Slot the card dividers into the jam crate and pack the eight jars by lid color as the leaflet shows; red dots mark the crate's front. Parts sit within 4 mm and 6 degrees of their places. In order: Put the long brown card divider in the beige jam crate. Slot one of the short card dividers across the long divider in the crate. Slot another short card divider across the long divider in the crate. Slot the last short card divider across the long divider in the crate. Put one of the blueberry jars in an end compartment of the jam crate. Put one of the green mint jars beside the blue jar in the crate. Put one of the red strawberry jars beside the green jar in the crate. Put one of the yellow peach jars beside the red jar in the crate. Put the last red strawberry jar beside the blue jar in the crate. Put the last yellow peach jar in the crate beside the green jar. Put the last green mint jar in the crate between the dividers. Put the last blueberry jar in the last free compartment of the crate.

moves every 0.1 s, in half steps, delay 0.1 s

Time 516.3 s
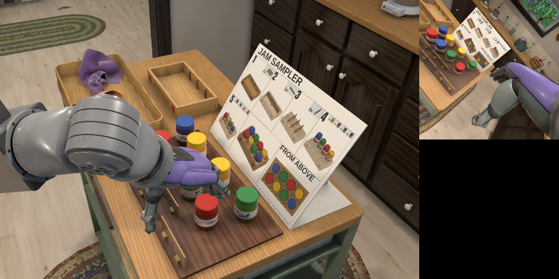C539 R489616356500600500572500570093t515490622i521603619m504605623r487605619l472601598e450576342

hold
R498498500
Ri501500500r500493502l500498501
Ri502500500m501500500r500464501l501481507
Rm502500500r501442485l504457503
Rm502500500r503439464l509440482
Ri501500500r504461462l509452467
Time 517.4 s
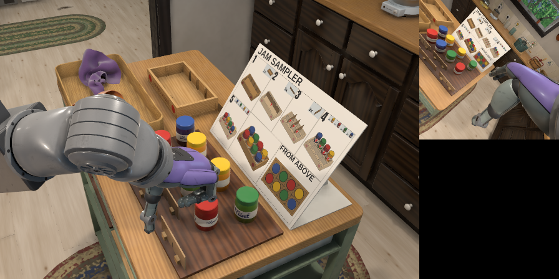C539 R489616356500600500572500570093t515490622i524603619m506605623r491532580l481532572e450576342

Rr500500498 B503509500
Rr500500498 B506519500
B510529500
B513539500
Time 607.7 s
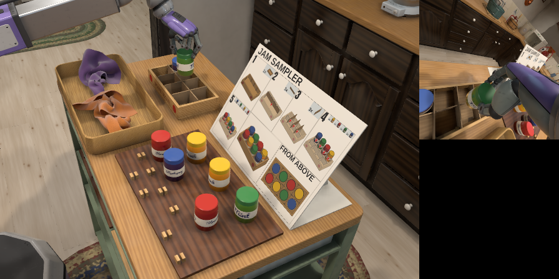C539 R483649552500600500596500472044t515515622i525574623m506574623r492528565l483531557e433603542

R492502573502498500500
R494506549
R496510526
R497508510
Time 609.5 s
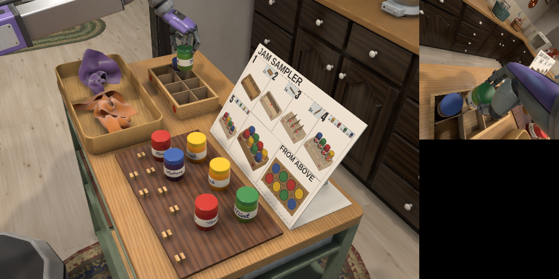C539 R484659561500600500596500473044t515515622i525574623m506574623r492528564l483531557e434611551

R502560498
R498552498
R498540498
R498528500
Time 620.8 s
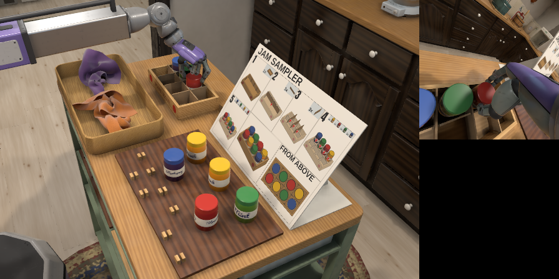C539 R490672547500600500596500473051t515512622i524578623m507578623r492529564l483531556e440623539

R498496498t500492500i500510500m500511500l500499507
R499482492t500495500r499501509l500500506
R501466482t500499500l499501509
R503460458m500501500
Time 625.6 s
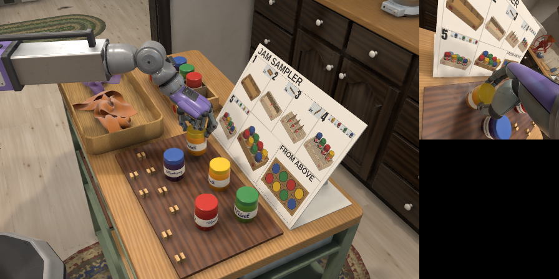C539 R494663468500600500596500473045t516515622i524574623m506575623r492529568l483530559e441615472

R501446560
R502456578
R505466592t501522495r500501497
R504474600
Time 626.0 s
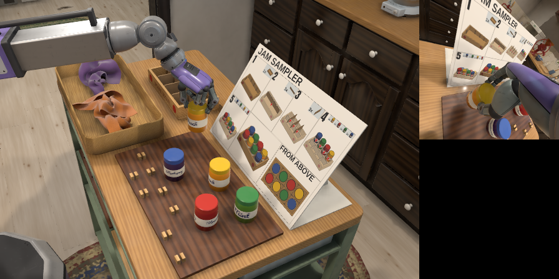C539 R495654484500600500596500472045t516515622i524575623m506575623r492528565l483531557e442607485

R502482604
R502490608
R503496610
R503498610
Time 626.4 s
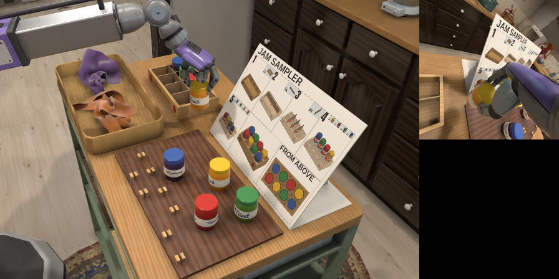C539 R496652509500600500596500472045t516515622i524575623m506575623r492529564l483531557e444605504

R504498606
R506496598
R505496584
R503496564
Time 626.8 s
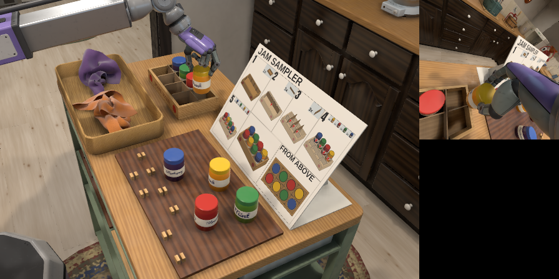C539 R497652527500600500596500472045t516515622i524575623m506575623r492529564l483531557e446605522

R502498546
R500498524
hold
hold
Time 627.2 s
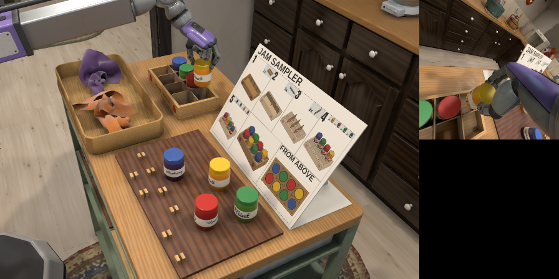C539 R498652533500600500596500472045t516515622i524575623m506575623r492529564l483531557e447605528

hold
hold
R498496496
hold
hold
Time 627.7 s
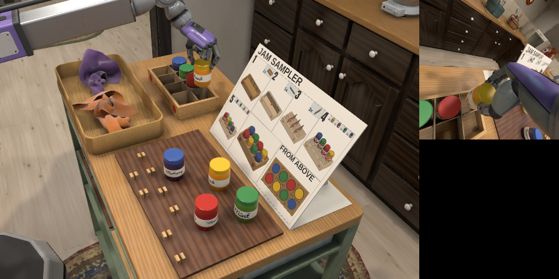C539 R498652533500600500596500473045t516515622i524575623m506575623r492529564l483531557e446605528

hold
R500514498
R502534500i498488498l501500500
R502552500
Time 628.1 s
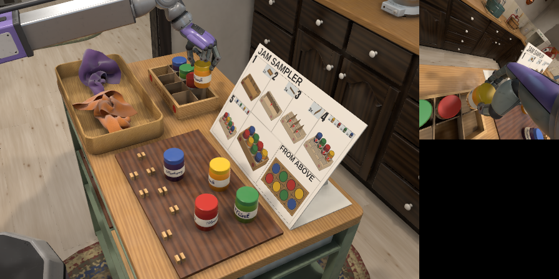C539 R498656533500600500596500473045t515515622i524575623m506575623r492529564l483531557e447608528

R500560498
R500560498
R498552498
R496538500
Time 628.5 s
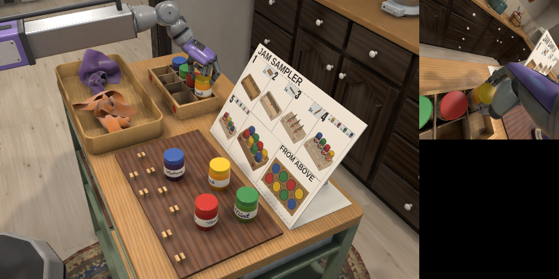C539 R498668533500600500596500473045t515515622i524574623m506575623r493529564l483531556e447619528

R494526498
R496512498
hold
hold
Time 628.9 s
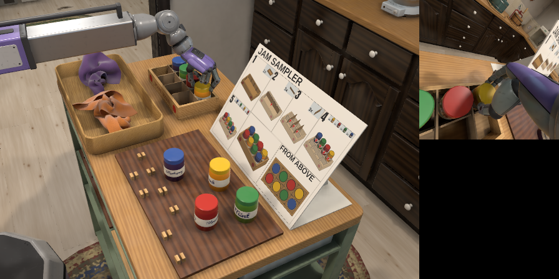C539 R498672533500600500596500473045t515515622i524574623m506575623r493529564l483531556e446623528

hold
R498498498t500511498i499494499m500494499
R498500498t501500500i499500500m500499500r500500499
Rt500499500i500501500m500501500r500500499
R498500498t500499500r499500500
Rt500499500i500501500m500501500r499500500
Rt500499500r500501500
Rt500495500i500505500m500505500r500500501l500500501
R498496498t499493500i500509500m500509500r500500503l499500505
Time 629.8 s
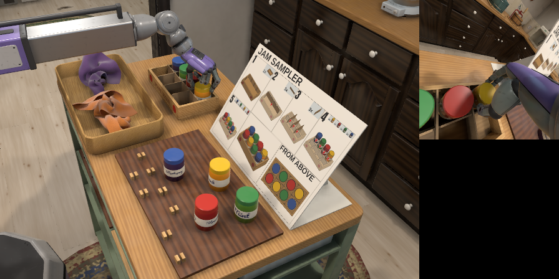C539 R498673533500600500596500473052t516512622i524578623m506578623r493529565l483531557e446623528

R497482492t499493500i500510500m500510500r499499506
R497462484t499497500r499502509l500501509
R499458460t500501500r499502507l500501505
R499466436r500502505l500500506
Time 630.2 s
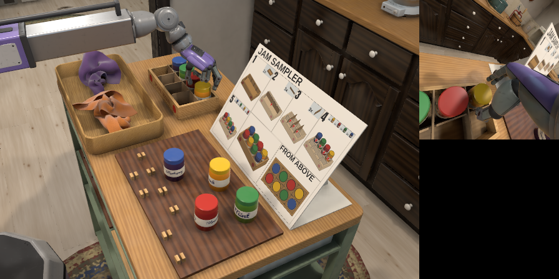C539 R498667529500600500596500473067t515506622i524588623m506588623r492530574l482531565e446618524

R497476414500504500500r500501503l500500505
R496480398500506500500r500501503
R498484392500508500500
R497488388500510500500l500501502
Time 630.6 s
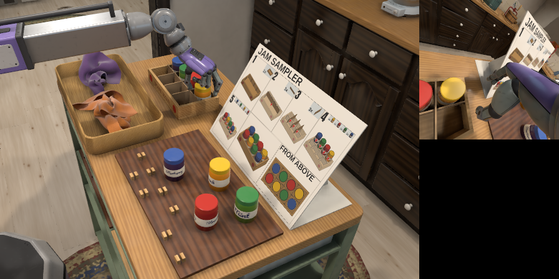C539 R497663510500600500595500469066t515507622i524588623m506588623r492531578l482531569e445615508

R499494388500510500500
R501498388498510500500
R503498389498510500500
R501498390500510500500
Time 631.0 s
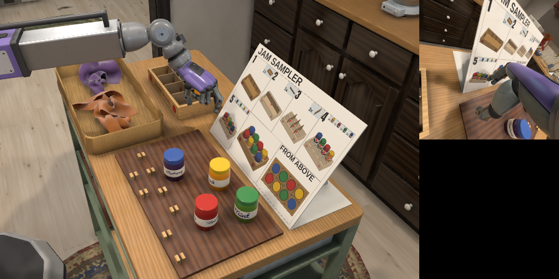C539 R498663486500600500593500462066t515507622i524588623m506588623r491532578l482532570e446615490

R501496390500510500500
R499494390498510500500
R504494391498510500500
R507498389500510500500
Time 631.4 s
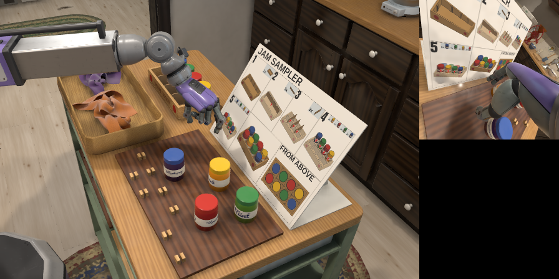C539 R499662463500600500590500456066t515507622i524588623m506588623r491532578l482532570e447614472

R507500389500510500500
R501500388498510500500
R497498390498510500500
R497496390498510498500
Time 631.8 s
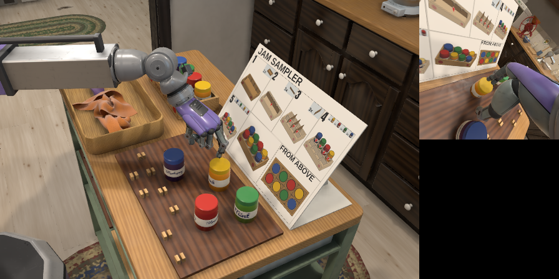C539 R500662440499600500587501450066t515507622i524588623m506588623r491532578l482532570e449614453

R500498392500508498500
R502500394500508500500
R504506401498506500500
R503510413498504500500
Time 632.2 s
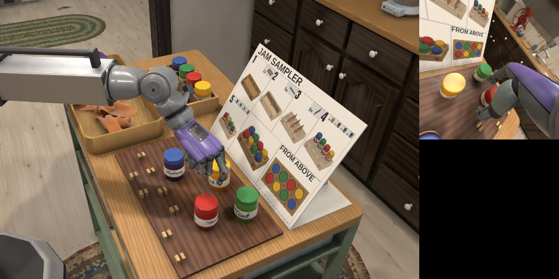C539 R500663418500600501584501445066t515507622i524588623m506588623r491532578l482532570e451615436

R501514436
R499514458
R496508480
R498502494
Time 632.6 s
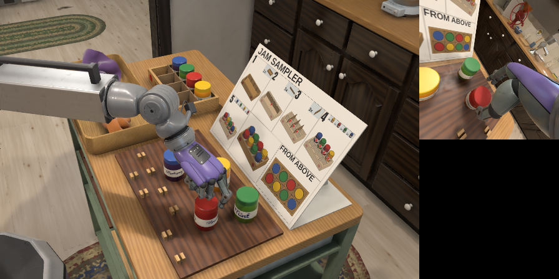C539 R501666408500600500583501445066t515507622i524588623m506588623r491532578l482532570e451617427

hold
hold
R498498502500502500500
hold
R498504502t500503500m500497500
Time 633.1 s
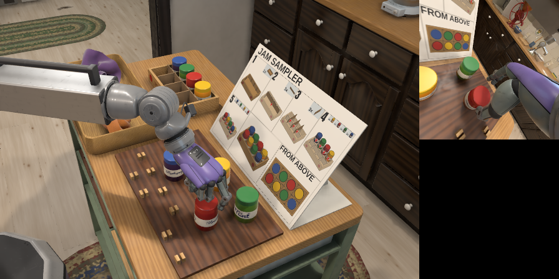C539 R501666408500600500583500444066t515507622i524588623m506588623r491532578l482532570e451617427

R498516500t500506500i500496500m500494500
R496528498t500509500i500493500m500491500
R496530498t500510500i500490500m500490500
R496522500i500490500m500489500
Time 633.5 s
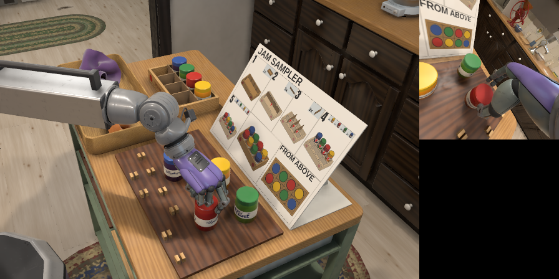C539 R500671408499600500583501444051t515515622i524581623m506579624r491532578l482532570e451622427

Rt500494500i500490500m500489500
Rt500496499i500501500m500497499
Rt500507498i500499500m500496498r500499497l501500499
Rt501521496i499495499m500496497r500499496l501499496
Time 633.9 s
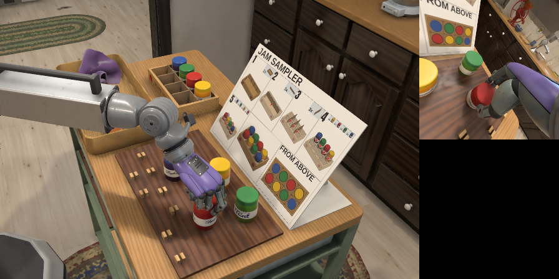C539 R500673408500600500583500444049t515512622i524577623m506574623r491531578l482532570e451623427

Ri499491499m500490497r500499496l502499496
Rm500487496r500499496l502499496
Rt501519496i499487498m500483496r500499496l502500496
Rt501520496r500499496l501499496
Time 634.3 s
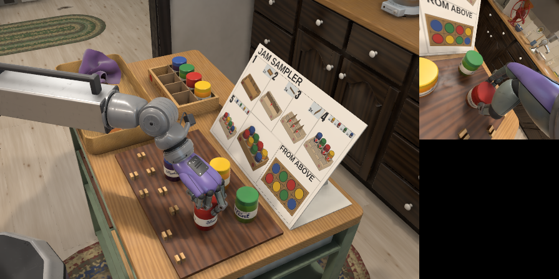C539 R500673408500600500583500444045t515515622i524576623m506574623r492530573l483531564e451623427

Rr500499496l501499496
Ri499490499m499486496r500499496l500500497
R498500504
Rt502522495r500499496l500500498
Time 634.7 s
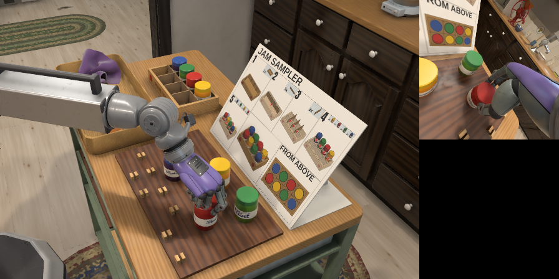C539 R500673408500600500583500444045t515515622i524575623m506573623r492529569l483530560e451623427

hold
Rr500500496l500501498
hold
R498498502
R496482502r500500497
R494460504
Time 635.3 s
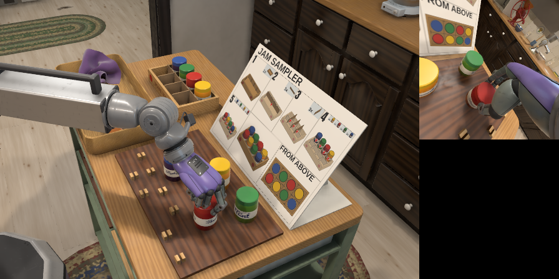C539 R500672408499600500583501444045t515515622i524575623m506573623r492529566l483531557e451622427

R493438513
R492428523
R489432535
R486442549
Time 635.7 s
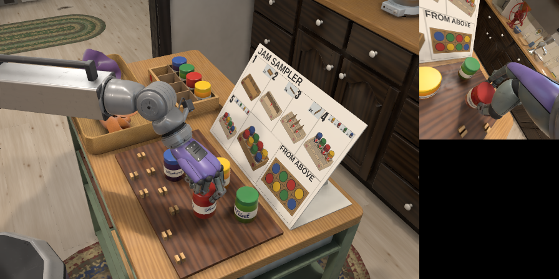C539 R499661411500600500583500444045t516515622i524575623m506573623r492529564l483531557e449611431

R481452566
R478460582
R475468596
R474474606
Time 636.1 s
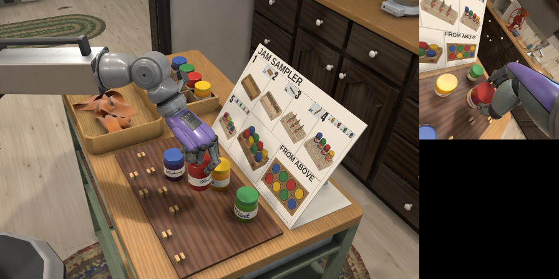C539 R495652426500600500583500444045t516515622i524575623m506573623r492529564l483531557e445605445

R473482612t500521495
R471488619
R471492619
R473496616
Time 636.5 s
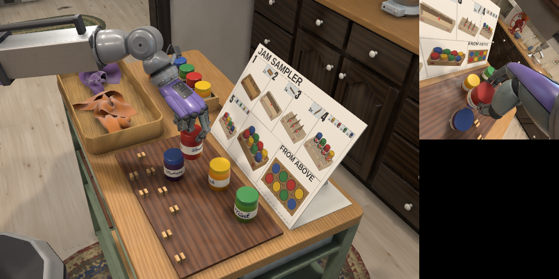C539 R490649449500600500583500444044t516515622i524575623m506573623r492529564l483531557e439603466

R475498614
R475500614
R473500610
R470500607
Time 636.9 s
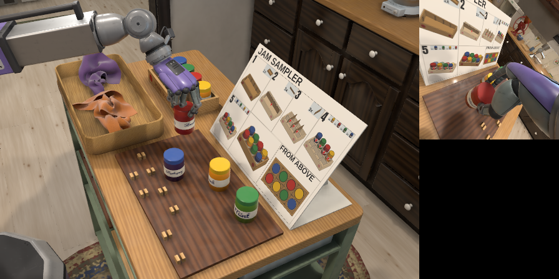C539 R484649476500600500583500444044t515515622i524575623m506573623r492529564l483531557e434603486

R470496607
R469492613
R471490615
R473492614
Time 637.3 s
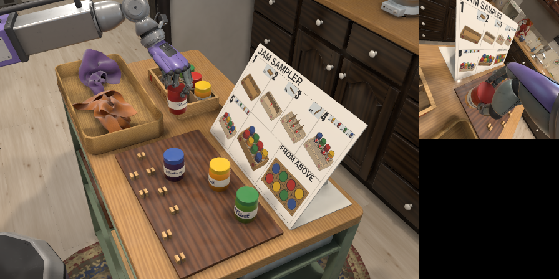C539 R478649496500600500583500444044t515515622i524575623m506573623r492529564l483531557e428603505

R475494614
R473496616
R471498617
R471500615
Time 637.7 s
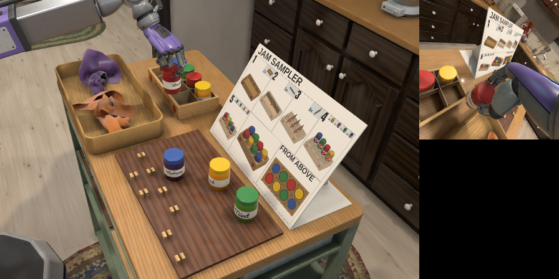C539 R473648521500600500583500444044t515515622i524575623m506573623r492529564l483531557e424602526

R470500609
R472498608
R472498606
R472498606
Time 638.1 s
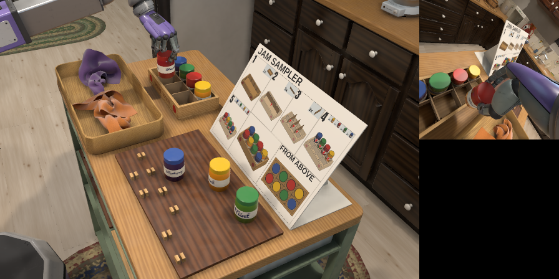C539 R467649544500600500583500444044t515515622i524575623m506573623r492529564l483531557e420603546

R473502596
R477504586i498489498m501487496
R481508566
R487508543
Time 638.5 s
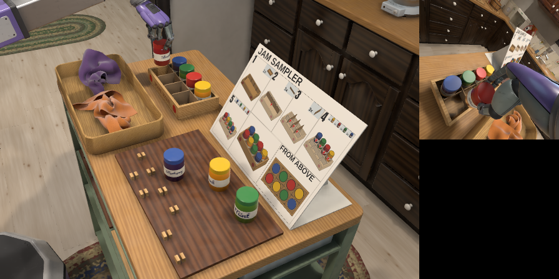C539 R462650564500600500583500444044t515515622i524575623m506573623r492529564l483531557e417604562

R494506521
hold
hold
hold
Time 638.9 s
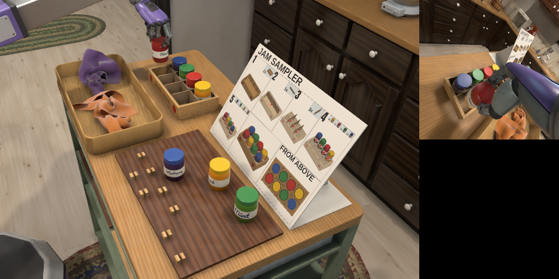C539 R461651568500600500583500444044t515515622i524575623m507573623r492529564l483531557e416605565

hold
hold
R500496494
hold
hold
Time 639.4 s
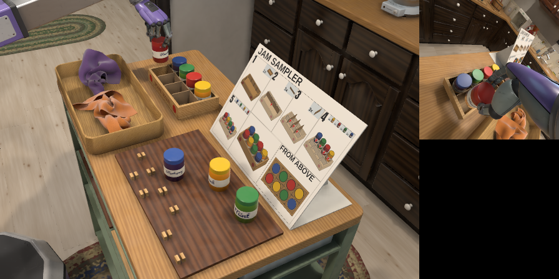C539 R461651568500600500583500444044t515515622i524575623m507573623r492529564l483531557e417605564

hold
R506516496
R510536493
R508554493
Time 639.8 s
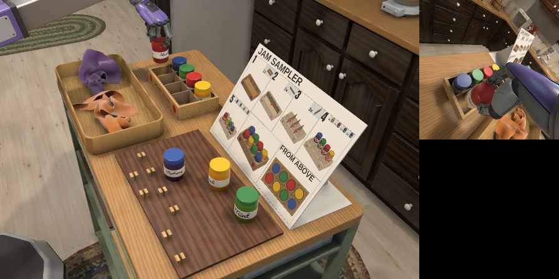C539 R462654567499600500583500444044t515515622i524575623m507573623r492529564l483531557e418608564

R502560496
R500562496
R500556498
R500544500
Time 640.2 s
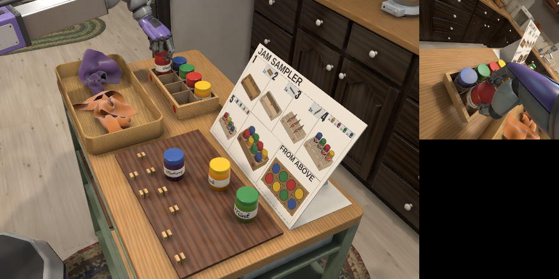C539 R463667567499600500583500444044t515515622i524575623m507573623r492529564l483531557e418619564

R498532502
R498514500
hold
R500500498
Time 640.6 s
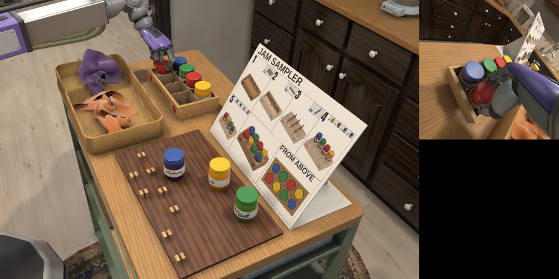C539 R463672567500600500583500444044t515515622i524575623m507573623r492529564l483531557e418623564

hold
Rt501516496i498492499m500490497
Rt500506499i499497500m500497499r500500499
R500500498t500499500i500501500m500501500r500500499
Rr499500500
Rt500499500r499500500
Rt500499500i500501500m500501500r500500499
Rt500497500i500503500m500503500r500500499
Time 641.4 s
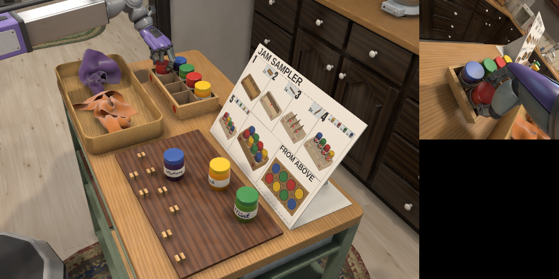C539 R463673567500600500583500444049t515513622i524577623m507575623r492529565l483531557e418623564

Rt500494499i500508500m500509499r500500503l500500504
R500496498t500491499i500510500m500513499r500501507
R500480498t500495500m500510500r500501505l500500509
R500462494t500499500m500505500r500500503
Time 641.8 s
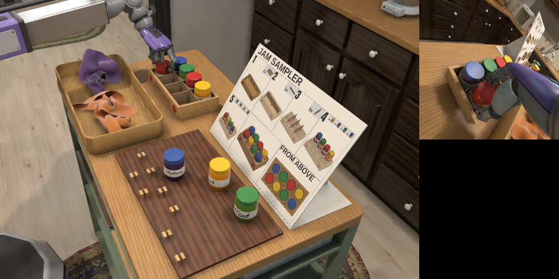C539 R463672567500600500583500444067t515505622i524586623m507587623r492529570l483531562e418622564

R506458477t500502500r500501503l500500506
R515466457r499501503l500500504
R526476428r499501503l500501504
R535480405t500501500r499501503
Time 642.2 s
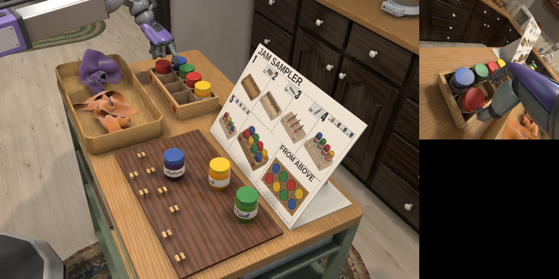C539 R466665559499600500583500444066t515506622i524587623m507588623r492530575l482531568e421616557

R538488395r500501503
R536494393l500501502
R535498389
R537498387
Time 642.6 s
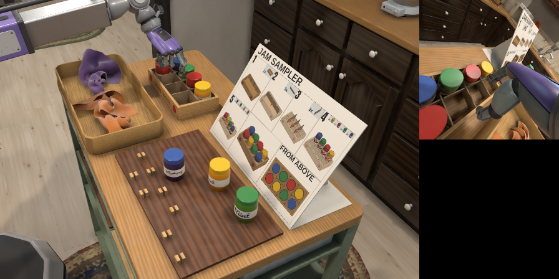C539 R475663534499600500583501444066t515507622i524587623m507588623r491531578l481532570e427615538

R535498389
R534498393
R536496391
R537494389
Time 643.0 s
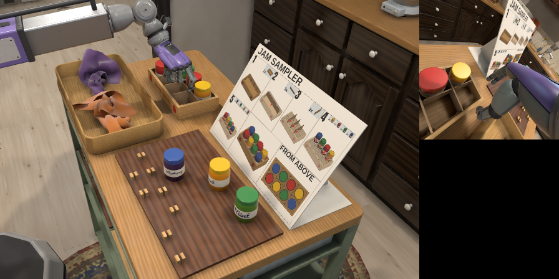C539 R482663515499600500583501444066t515507622i524587623m507588623r491531578l481532570e433615518

R539494389
R540494391
R540494391
R537496389
